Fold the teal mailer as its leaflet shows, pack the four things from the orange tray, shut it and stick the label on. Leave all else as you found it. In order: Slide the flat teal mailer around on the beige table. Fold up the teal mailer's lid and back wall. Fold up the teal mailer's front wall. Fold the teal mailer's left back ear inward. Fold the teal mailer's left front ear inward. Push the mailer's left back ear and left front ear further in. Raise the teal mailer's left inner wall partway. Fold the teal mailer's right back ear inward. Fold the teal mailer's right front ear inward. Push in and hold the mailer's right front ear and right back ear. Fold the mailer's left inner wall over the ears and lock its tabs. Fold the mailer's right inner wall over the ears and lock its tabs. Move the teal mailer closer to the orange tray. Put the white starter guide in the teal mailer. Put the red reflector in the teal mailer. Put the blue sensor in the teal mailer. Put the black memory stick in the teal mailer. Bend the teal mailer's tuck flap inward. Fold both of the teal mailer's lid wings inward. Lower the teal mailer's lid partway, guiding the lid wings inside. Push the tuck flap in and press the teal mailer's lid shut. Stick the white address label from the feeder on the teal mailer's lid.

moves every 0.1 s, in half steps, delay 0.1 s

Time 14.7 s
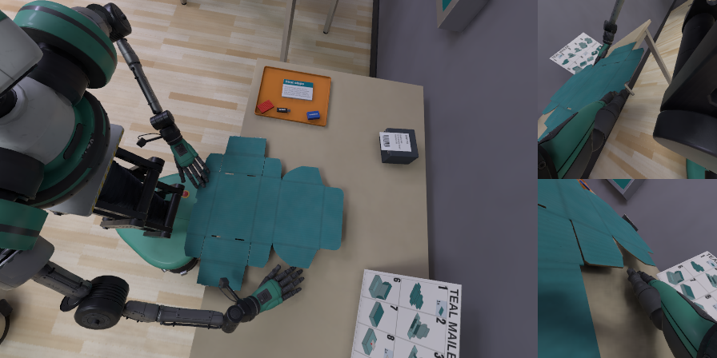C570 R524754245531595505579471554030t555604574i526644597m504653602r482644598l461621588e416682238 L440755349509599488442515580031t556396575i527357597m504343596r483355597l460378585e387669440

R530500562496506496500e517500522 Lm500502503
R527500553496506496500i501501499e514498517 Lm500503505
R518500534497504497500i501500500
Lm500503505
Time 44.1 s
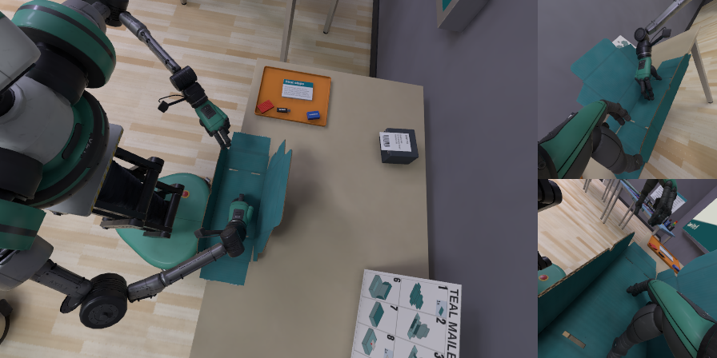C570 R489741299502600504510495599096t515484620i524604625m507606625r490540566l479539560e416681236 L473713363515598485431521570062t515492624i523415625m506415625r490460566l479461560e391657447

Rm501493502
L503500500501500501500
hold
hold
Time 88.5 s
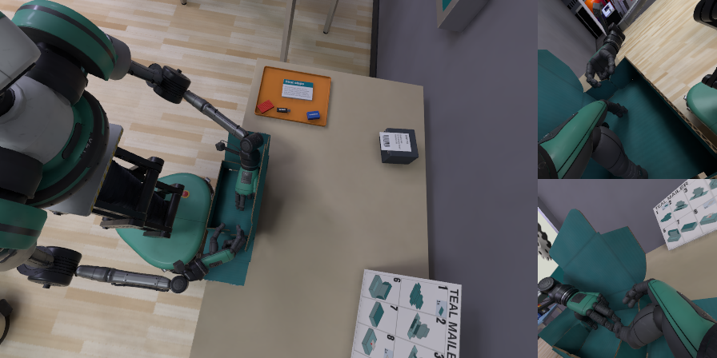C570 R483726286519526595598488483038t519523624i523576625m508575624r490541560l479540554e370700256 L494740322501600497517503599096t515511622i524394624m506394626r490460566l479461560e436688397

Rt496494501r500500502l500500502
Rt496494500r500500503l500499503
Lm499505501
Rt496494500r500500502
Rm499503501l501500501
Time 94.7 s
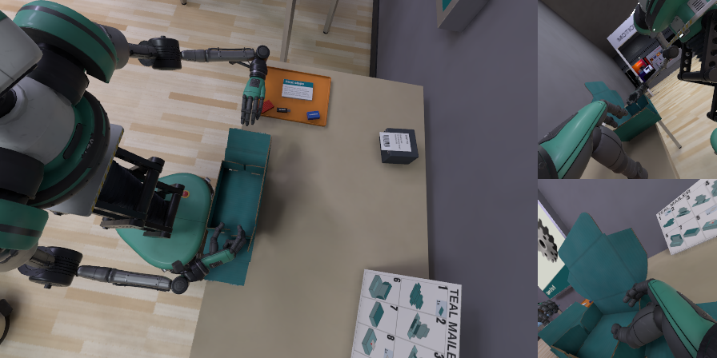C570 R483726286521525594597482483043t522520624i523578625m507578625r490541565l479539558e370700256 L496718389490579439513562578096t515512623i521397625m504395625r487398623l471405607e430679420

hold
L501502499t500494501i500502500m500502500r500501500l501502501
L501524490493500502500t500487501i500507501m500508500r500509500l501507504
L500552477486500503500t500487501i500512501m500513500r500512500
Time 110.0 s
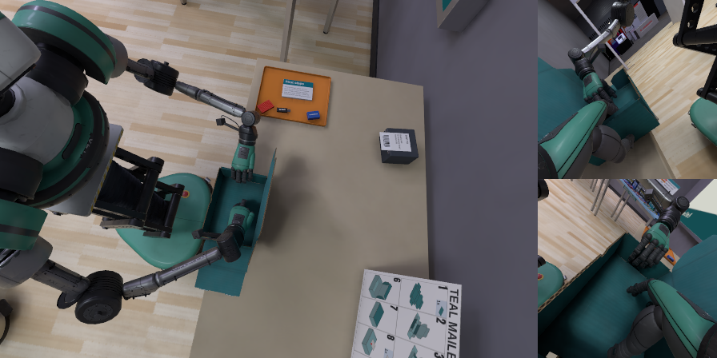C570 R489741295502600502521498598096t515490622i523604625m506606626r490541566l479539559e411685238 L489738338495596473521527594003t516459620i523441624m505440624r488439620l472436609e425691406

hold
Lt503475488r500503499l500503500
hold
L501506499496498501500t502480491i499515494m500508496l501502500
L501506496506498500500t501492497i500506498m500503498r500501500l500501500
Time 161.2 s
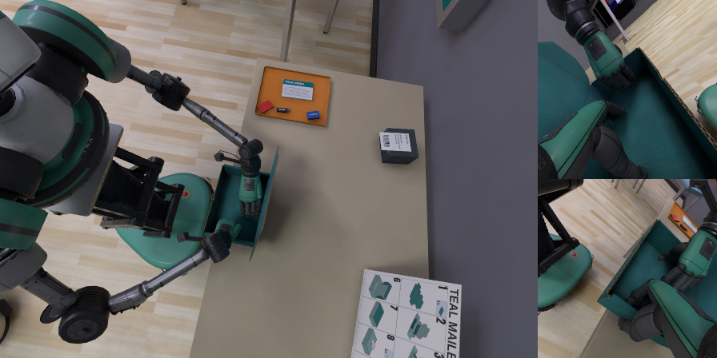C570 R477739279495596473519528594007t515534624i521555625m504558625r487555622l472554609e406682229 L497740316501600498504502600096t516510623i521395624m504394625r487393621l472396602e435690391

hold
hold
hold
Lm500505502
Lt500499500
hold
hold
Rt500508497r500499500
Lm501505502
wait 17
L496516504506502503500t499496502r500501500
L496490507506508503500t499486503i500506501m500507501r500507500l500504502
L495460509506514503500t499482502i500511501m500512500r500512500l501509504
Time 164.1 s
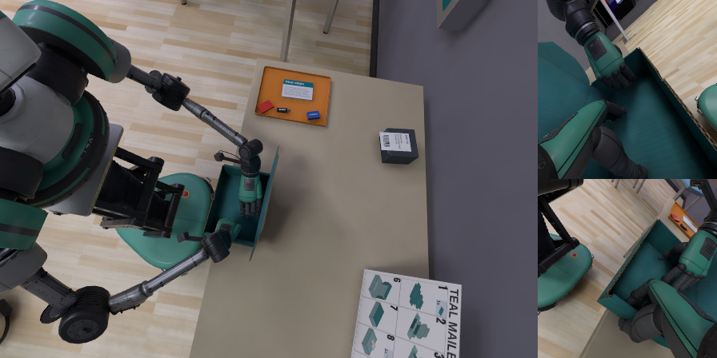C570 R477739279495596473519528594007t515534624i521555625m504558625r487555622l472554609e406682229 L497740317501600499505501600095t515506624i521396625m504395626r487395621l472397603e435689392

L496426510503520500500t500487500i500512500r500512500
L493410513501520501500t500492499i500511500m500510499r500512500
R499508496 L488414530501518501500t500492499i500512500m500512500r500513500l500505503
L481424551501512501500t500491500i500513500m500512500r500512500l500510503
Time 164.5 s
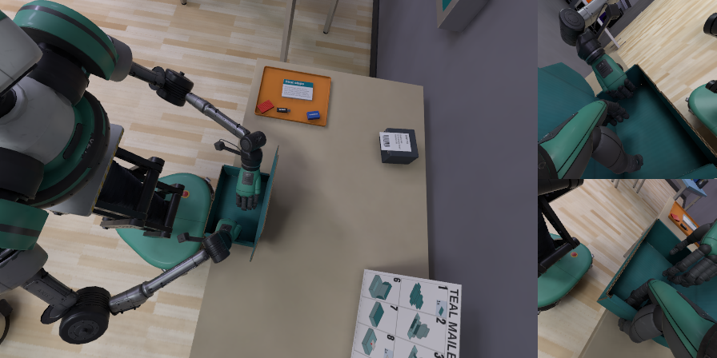C570 R478739279495596472519528594008t515534624i521555625m504558625r487555622l472554609e406682229 L495722321501600500519500598060t515488624i521414625m504412625r487413621l473406607e439686395

L476440580t500496500i500512500m500512500r500512500l500512503
L476460594500502503500t500497500i500505500m500505500r500505500
L488498585500502503500t500498500i500504500m500505500r500505500l500505500
L500534564t500502500i499500500m500501500l500504500
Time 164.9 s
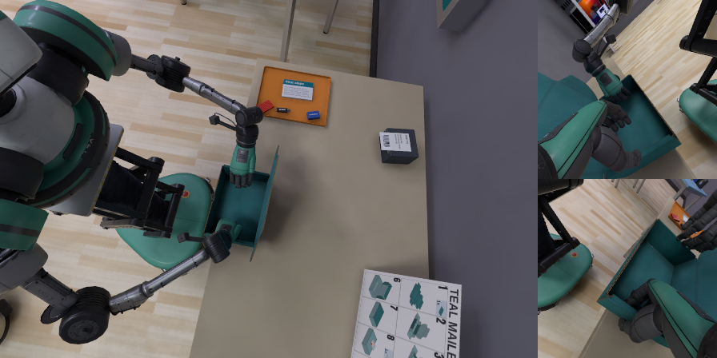C570 R478739279495596472519528594008t515534624i521555625m504558625r487555622l472554609e406682229 L491716336501600500521500598048t515484624i521422625m504420625r487421621l473417609e435684408

L503560534t501487498i499509499m500505499r500502500l500504500
L503570511t500499500i500501500m500502500l500501500
L500568500t500489499i500506500m500504500l500502500
L500558500t499505501i500496501m500500501
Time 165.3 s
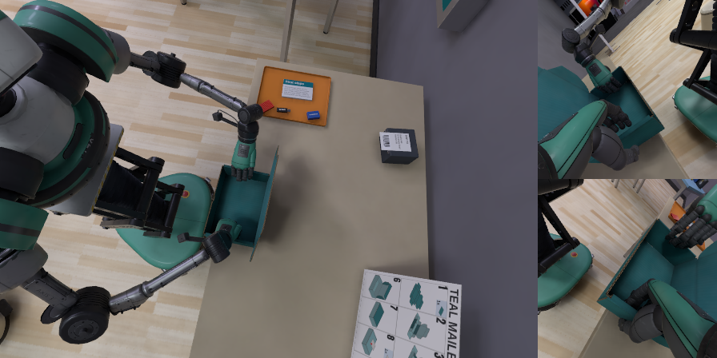C570 R478739279495596472519528594008t515534624i521555625m504558625r487555622l472554609e406682229 L491728340500600500521500598039t516479624i521427625m504424625r487423621l473420609e431686409

L501534501i500497500
Lm500499500
L501502499
hold
hold
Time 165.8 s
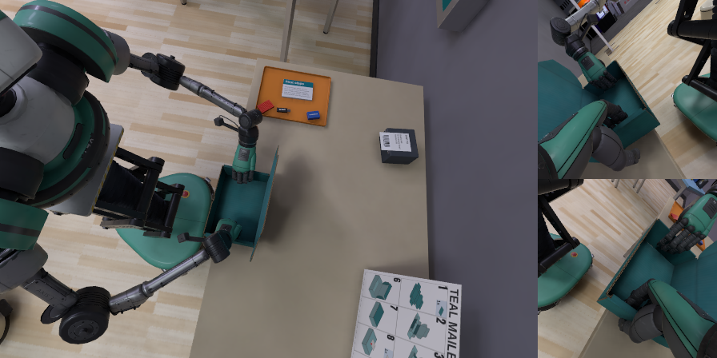C570 R478739279495596472519528594008t515534624i521555625m504558625r487555622l472554609e406682229 L492733341500600500521500598044t515483624i521424625m504424625r487423621l473421609e431686408

hold
hold
L501500499
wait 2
Lt500494500i500505500m500505500r500505500l500504500
hold
Rt499509498i500495499r500498499 Lm500505500r500505500l500504500
Lt500495500i500505500m500505500r500505500l500504500
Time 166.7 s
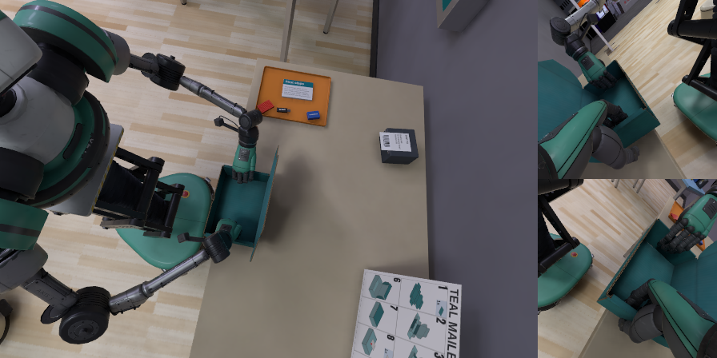C570 R478739279495596472519528594008t515534624i521555625m504558625r487555622l472554609e406682229 L492733341500600500521500598034t515477624i521428625m504429625r487428621l473425609e431686408

Lt500496500m500505500r500505500l500504500
Lt500496500i500505500m500505500r500505500l500504500
Lt500495500i500505500m500505500r500505500l499505500
Lt500495500i500505500m500505500r500505500l499505500
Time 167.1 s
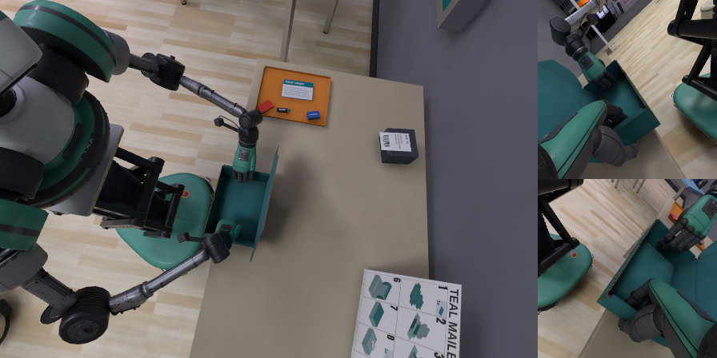C570 R478739279495596473519528594008t515534624i521555626m504558625r487555622l472554609e406682229 L492733341500600500521500598023t515473625i521434625m504435625r488434621l473430609e431686408

Lt500495500i500505500m500505500r500505500l500505500
Lt500496500i500505500m500501500r500505500l500506500
Lt500495500i501500500r500501500l500506500
Lt500495500i500499500r500499500l500506500
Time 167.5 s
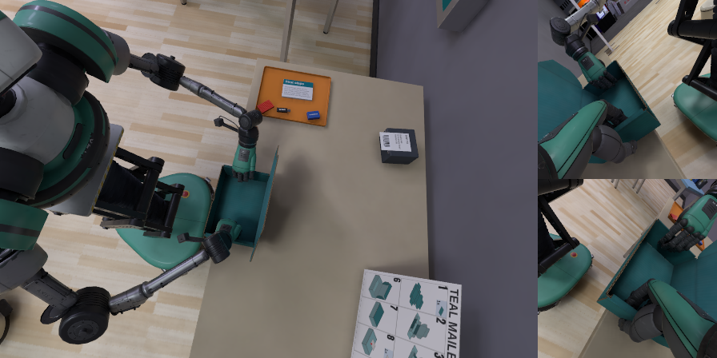C570 R478739279495596473519528594008t515534624i521555626m504558625r487555622l472554609e406682229 L492733340500600500521500598014t515466625i521437626m504437626r487438622l472438609e431686408

L501500501t500495500l500506500
Lt500495500l500501500
Lt500495500
Lt500495500
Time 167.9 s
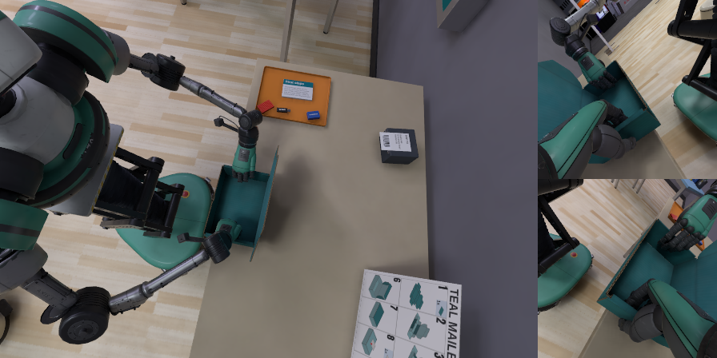C570 R478739279495596473519528594008t515534624i521555626m504558625r487555622l472554609e406682229 L492733340500600500522500598009t515460625i521436626m504436626r487437622l472439610e431686408

Lt500499499i500502499m500501499r500501500l500502499
Lt501492497i500506499m500504499r500502499
Lt501486493i500510497m500506498r500503499
Lt502482492i500511497m500506498l501502500
hold
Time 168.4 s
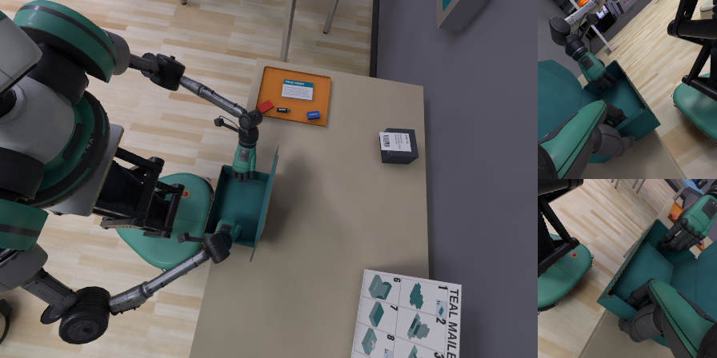C570 R478739279495596473519528594008t515534624i521555626m504558625r487555622l472554609e406682229 L492733340500600500522500598005t516458623i521438625m504438625r487438621l472439610e431686408

hold
R503494503t500514495i499491496m500499499 L504486507l500503499
R510480513499500501500t501518493i499489495m500498498r501497499 L509476517
R528476540500498500500 L523476542
R542482566t501518493i499486495m500497499l501499500 L535484567
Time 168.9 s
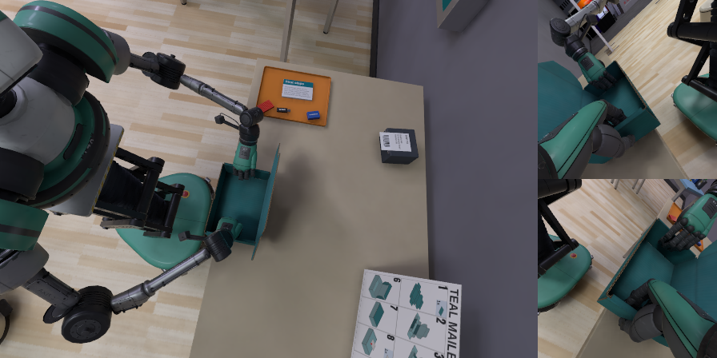C570 R480737282495596473519527594006t515535623i522555625m504557623r487555622l472554609e409681231 L493730344500600500522500598004t516458623i521438625m504438625r487438621l472440609e432685410

R550492587499498499500t501518494 L547492587500496500500
R554496594499498499500 L550496595
R556498595499498499500 L551498597500496500500
R556498595499496499500 L553498595
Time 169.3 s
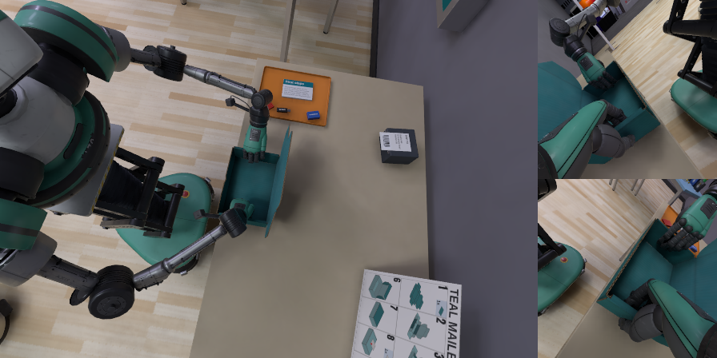C570 R491736300495596473517527595006t515535624i522555626m504556624r487555622l473553609e422681245 L503729362500600500520500598004t516458623i521438625m504438625r487438621l472440609e434681415

R551500588 L550500590501496499500
R545502580 L544500581
R534508560499498499500 L532506562t501484494m501505498r501502499l501502500
R523514539 L521512539503498500500
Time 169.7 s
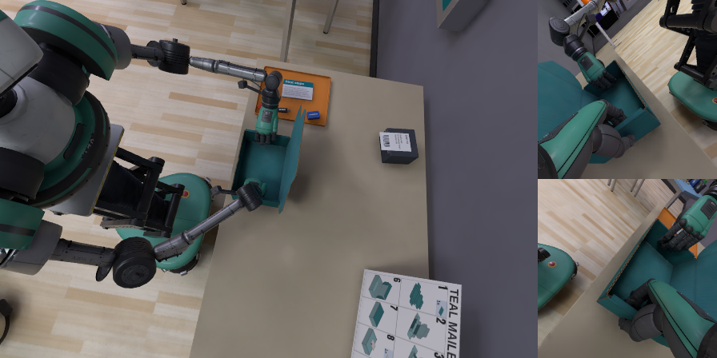C570 R500736316496596473516527595006t515535624i522555626m504556624r487555622l473553609e432677261 L512729378500600500519500598005t516458623i521438625m504438625r487438621l472440609e439676416

R512520520 L510518521
R507520510 L506518511501498499500
R501514504
hold
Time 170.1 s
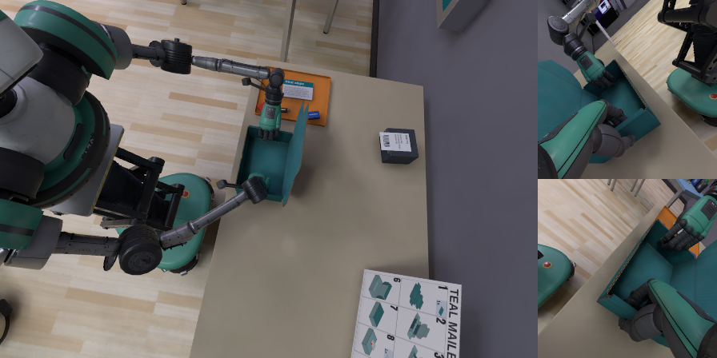C570 R502739319496596473515527595006t515535624i522555626m504556624r487555622l473553609e433676266 L513733381500600501518499598005t516458624i522439625m504438625r488438621l473440610e440676415

hold
L500500500
Rt502519493m500499500l500499500
Rt501510497i499493498r500498499 L500502500499500501500t500492497i499505498m500502499r500501500l500501500
Rt499500500i500499500m500500499r500499500l500501500 Lt500499500i500501500m500501500r500500501l500500501
Rt500499500i500501500m500501500r500501500 Lt500501500i500499500m500499500r500499500l500499500
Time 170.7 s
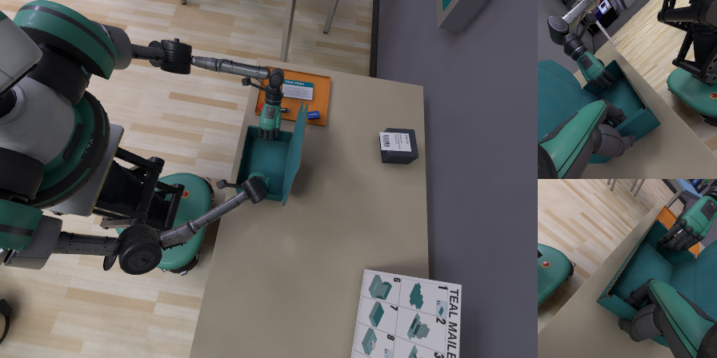C570 R502739319497596473515527595008t515533624i522555626m504556623r487555622l473553609e433676266 L513733381500600500518500598006t516459624i521438625m504438625r488438622l472439610e440676414

Rt500499500i500502500m500502500r500502500l500503500 Lt500501500i500498500m500498500r500498500l500498500
Rt500499500i500503500m500503501r500503500l500503500 Lt500502500i500498500m500497500r500497499l500497500
R500502497t500498500i500503500m500504500r500504500l500504500 Lt500503500i500497500m500497500r500497500l500497500
Rt500492500i500515500m500509501r501508499l500511500 Lt500514500i500491500m500492500r500491500l500491499
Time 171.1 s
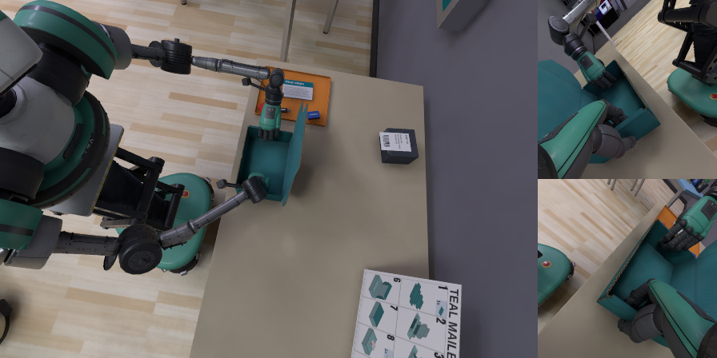C570 R502739319496596473515528595013t515531624i522557626m504560624r487559622l473557609e433676266 L513733381500600500518500598012t516462624i521435625m504435625r488435621l473436610e440676414

Rt500485499i499519499m500515501r501512499l500517500 Lt500518500i500488500m500488500r500488501l500489499
Ri500522498m500512501 Li500491500m500491500l500489499
Rt500494500i499520499r500510500l500510500 Li500498500m500497500r500496500l500494500
Rt500500501i499516499m499505501l499505500 Lm500502500r500501500
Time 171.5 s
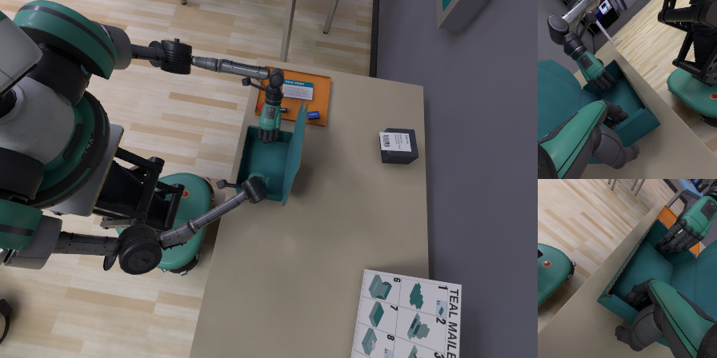C570 R502739319496596473515528595039t515518624i521573623m504571624r488571622l473574609e433676266 L513733381500600500518500598038t515479624i521426625m504425625r488424622l473424609e440676414

Rt500503501i498513501
Rm499504501
Rt500501500i499508503m500504502
R500498497504500499500i500507503 L501498501
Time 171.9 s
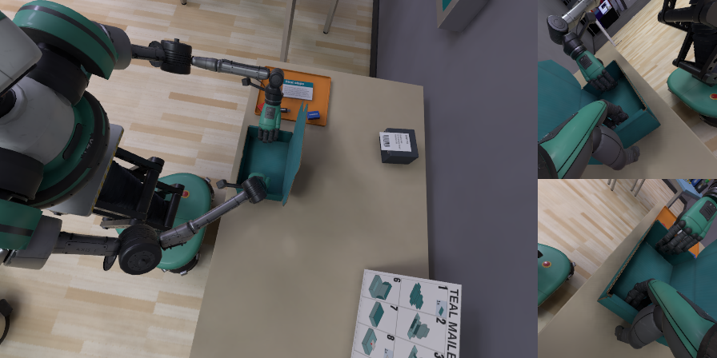C570 R502739319497596473515527595040t515521625i520577623m504574625r488574622l472576609e433676266 L513733381500600500518500598037t515479624i521427625m504427625r488426622l473424609e440676414

R500486494513500498500i500506503 L501492501
R500462492524502498500i501504502m501500500 L501486501
R497428492534502497500i501495500m500498499 L500482500
R496400487532502495500i501491500e483504445 L499480499
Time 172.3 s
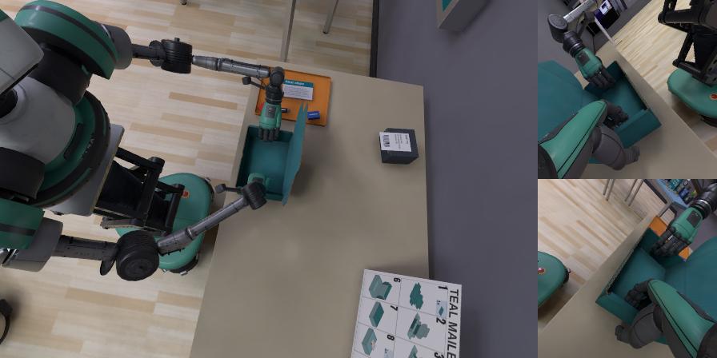C570 R502729318499600491516509598042t515521625i521580626m504574626r488574622l472576609e430678259 L513730381500600500518500598037t515479624i521427625m504427625r488426622l473424609e440675415

R491386489525502497500i500492499 L497476497
R482396469514508497500m500499500 L497472500
R466426437506518500500 L499470501
R451456403501528501500 L499466501
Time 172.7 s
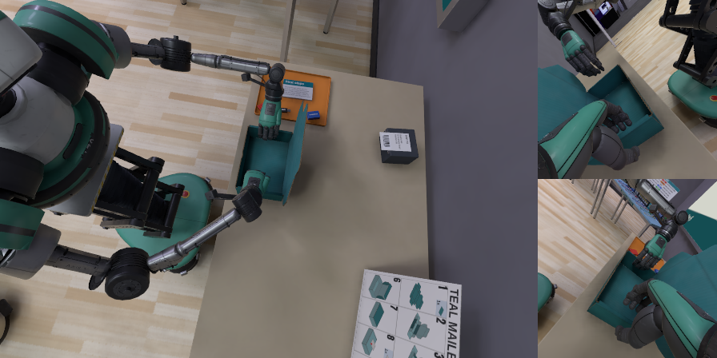C570 R499712312501600499522500597038t515520625i521573625m504573625r488574622l472576609e426679248 L513726381500600500518500598037t515479624i521427625m504427625r488426622l473424609e440674417

R445472389501532501500 L499460499
R444478385501532501500 L499458499
R444480385500532503500 L497456500
R444480385500534503500 L499456504
